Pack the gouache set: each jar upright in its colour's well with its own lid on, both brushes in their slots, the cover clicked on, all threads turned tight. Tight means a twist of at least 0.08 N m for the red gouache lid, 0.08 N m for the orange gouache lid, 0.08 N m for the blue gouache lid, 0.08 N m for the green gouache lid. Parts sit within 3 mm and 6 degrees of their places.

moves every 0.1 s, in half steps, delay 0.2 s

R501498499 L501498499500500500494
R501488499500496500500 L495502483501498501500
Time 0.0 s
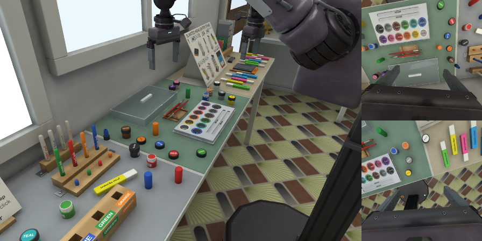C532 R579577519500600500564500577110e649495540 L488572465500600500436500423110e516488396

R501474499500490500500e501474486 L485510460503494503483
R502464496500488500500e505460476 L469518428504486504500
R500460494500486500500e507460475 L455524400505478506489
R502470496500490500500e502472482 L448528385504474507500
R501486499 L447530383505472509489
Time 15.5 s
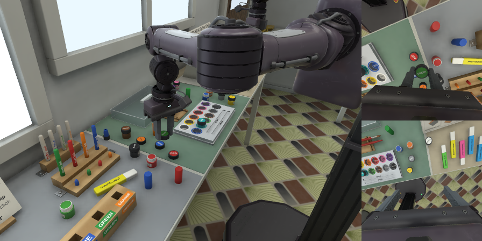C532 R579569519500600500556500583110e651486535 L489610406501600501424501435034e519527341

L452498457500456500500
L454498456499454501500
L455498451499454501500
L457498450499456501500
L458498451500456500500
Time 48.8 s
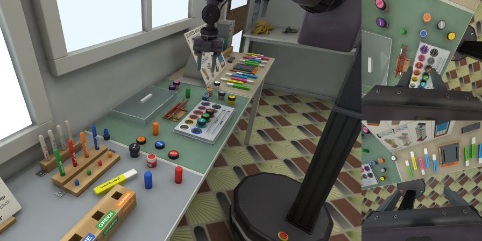C532 R600545575500600500555500583110e672463591 L527586489501600500598499481046e529493420

L417530413499422501500
L419532412500420500500
L420532413499420501503
L420532413499420501500
L420532413500420503500
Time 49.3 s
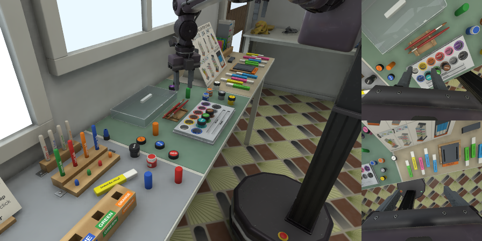C532 R599545575500600500555500583110e672463591 L504596464501600500586499551046e536501403

L419532412500424503500
L420532413499430501500
L422534417499436501500
L428540425500444503500
L453544448500458503500
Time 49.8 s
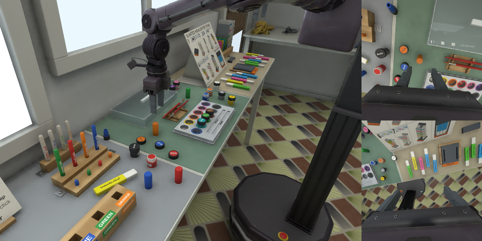C532 R599545575500600500555500583110e672463591 L481606439501600500529500596049e536504402

L480544475500474500500
L496526496500488500500
hold
hold
L504498499
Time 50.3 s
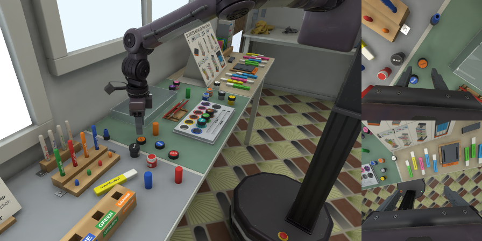C532 R599545575500600500555500583110e672463591 L469617427501600500494500600049e532509410

L501502499
L503516500
L506532503
L504546504
L504550502
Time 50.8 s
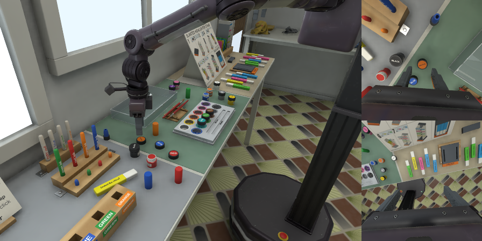C532 R599545575500600500555500583110e672463591 L469619427501600500494500600049e531510411

L503540500
L503526500
L503510500
L503500500500500503500
hold
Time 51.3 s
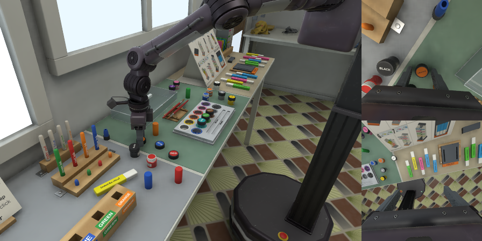C532 R599545575500600500555500583110e672463591 L469631428501600500494500600049e530516416

L503496500500500500475
hold
hold
hold
hold
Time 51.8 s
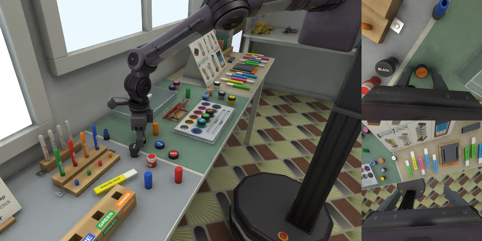C532 R599545575500600500555500583110e672463591 L469631428500600500494500600049e530516416

hold
hold
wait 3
L506496503
hold
hold
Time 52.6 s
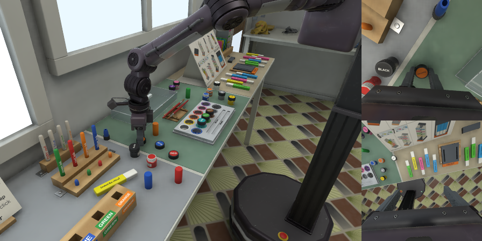C532 R599545575500600500555500583110e672463591 L469631428500600500494500600034e530516416

hold
L503440500
L503388500
L504394499
L511428506500496500500
L535464547499478499500
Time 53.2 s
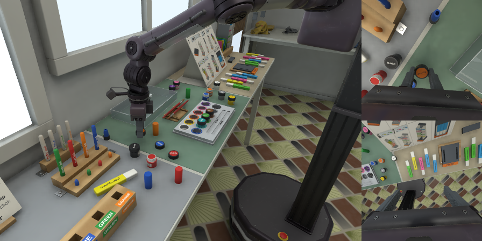C532 R599545575500600500555500583110e672463591 L469619428500600500494500600034e532510410

L561488590499458499500
L575498608500444500500
L580498611500434500500
L580496611500426500500
L580498611500420500500e478502539
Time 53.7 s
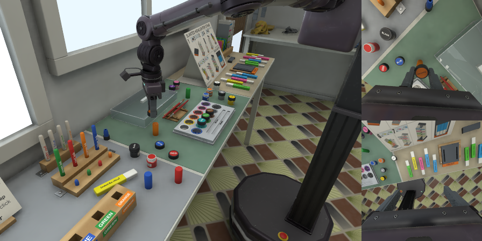C532 R599545575500600500555500583110e672463591 L480610444500600500466500594034e535508405

L579498612500416500500
L577498614501414501500
L579498612501412501500
L580498611501412499500
L579498610501412499500e478516585
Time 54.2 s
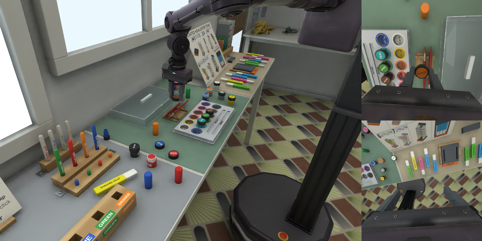C532 R599545575500600500555500583110e672463591 L499610473500600499415500552034e530509415

L579498610500414500500e482514595
L577498611500418500500
L579498612500424500500
L577500611500430500500e505508615
L573504604501438501500e513506612
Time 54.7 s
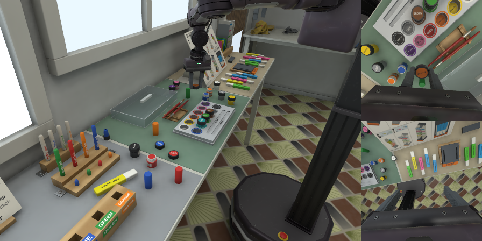C532 R599545575500600500555500583110e672463591 L523610507500600500406500466034e525515438

L555512577503454500500e517516587
L536522545501468499500
L516516518
L503504503501496501500
hold
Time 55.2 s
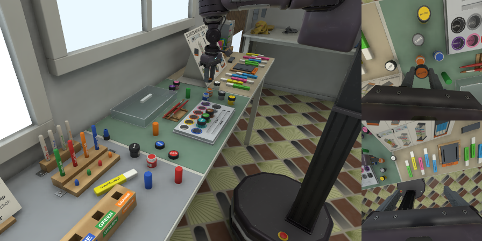C532 R600545575500600500555500583110e672463591 L539613531500600499434500425034e528519463

hold
hold
hold
L500500497
L499500496
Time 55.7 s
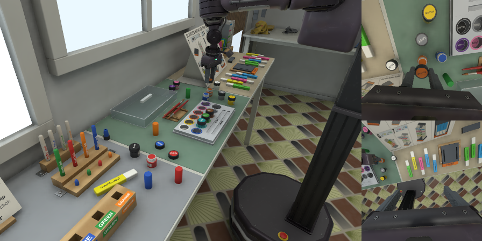C532 R600545575500600500555500583110e672463591 L540613532500600500435500424034e528519464

hold
hold
hold
L509510492
L515524486
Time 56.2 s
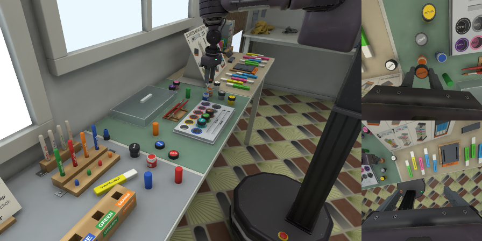C532 R600545575500600500555500583110e672463591 L539614532500600500435500424034e528519464

L510534488
L503536494
L501532499
L501524499
L501512499
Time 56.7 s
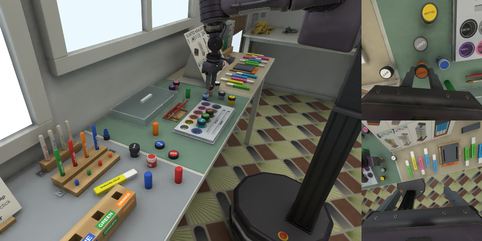C532 R600545575500600500555500583110e672463591 L541622530500600500435500424034e529523463

hold
hold
hold
L500504497500524500500
L500506497500552500500
L502506496500580500500e499480514
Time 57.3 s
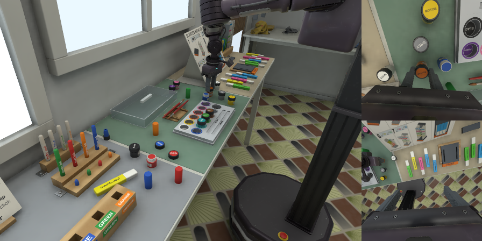C532 R600545575500600500555500583110e672463591 L541624530500600500435500424034e529525464

L502508496500600500500
L499508496500608500500
L499508496500608500500e501474516
L499508496500608500500e502470520
L499508496500608500500
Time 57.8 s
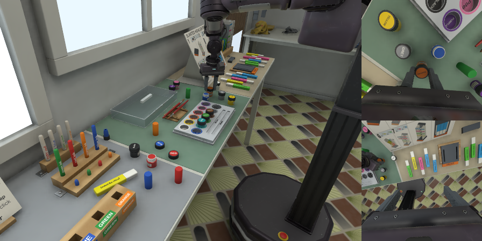C532 R600545575500600500555500583110e672463591 L541624530500600500400500490034e529519466

L499508496500608500500
L497508497500610500500
L497508497500610500500e507474523
L497508497500610500500
L497508497500608500500e506490516
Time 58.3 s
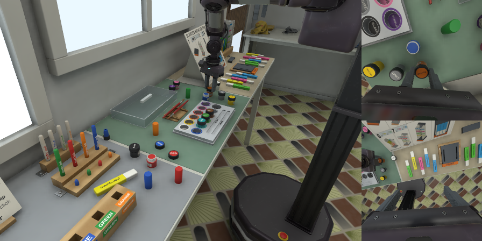C532 R600545575500600500555500583110e672463591 L541624530500600500440500580034e529512470

L497508497500608500500e504500507
L497508497500608500500e502504509
Re497500500 L499508499501610501500e501506504
Re494496500 L499508499500610500500e501506504
Re494498500 L501508499500608500500e503506506
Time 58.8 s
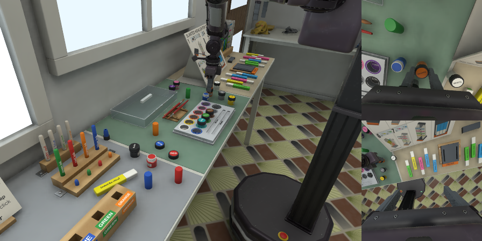C532 R600545575500600500555500583110e672463591 L541624530501600500538500593034e530507473

Re497500500 L501508499500608500500e501506504
L501508499500610500500e503510503
L503508497500610500500e503506506
L503508497500610500500e502504509
L503508497500610500500e503506506
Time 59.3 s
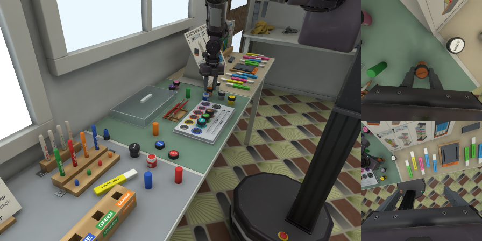C532 R600545575500600500555500583110e672463591 L541624530500600500597500525034e530507474

L504508496500610500500e500512503
L504508496500610500500e501510501
L504506496500606500500e500510503
L504504496499588499500
L503502494499564499500
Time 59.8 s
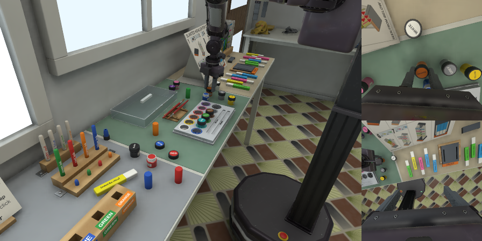C532 R600545575500600500555500583110e672463591 L541624530500600500563500422034e530507474

L503500494500538500500
hold
hold
hold
L500500497500500500510
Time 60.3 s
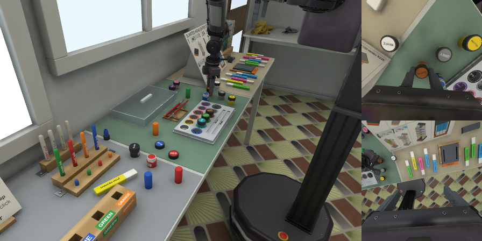C532 R600545575500600500555500583110e672463591 L541624530500600500517500402034e531505475

L500500497500500500507
hold
hold
hold
hold
L501498499500478500500
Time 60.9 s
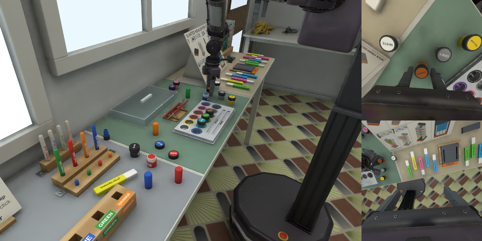C532 R600545575500600500555500583110e672463591 L541625530500600500517500402044e531506475

L501498499500436500500
L500498497500406500500
L500500497500396500500
L501500499500394500500
L501498499501394501500
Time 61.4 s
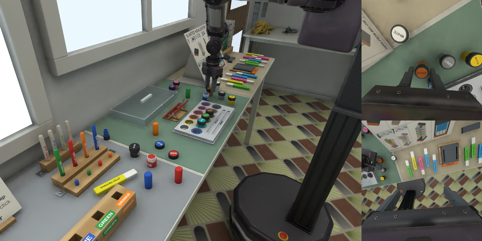C532 R600545575500600500555500583110e672463591 L541624530500600500556500417041e530509472

L500498497501394501500
L500498497500394500500
L501500499500392500500
L501500499500392500500
L501498499500394500500e503522494
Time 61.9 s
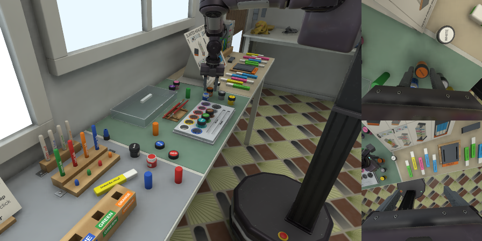C532 R600545575500600500555500583110e672463591 L541624530500600500600500504041e529518467

L500498497500394500500
L501498499500394500500
L500500497500392500500
L501498499500394500500
L501498499500398500500
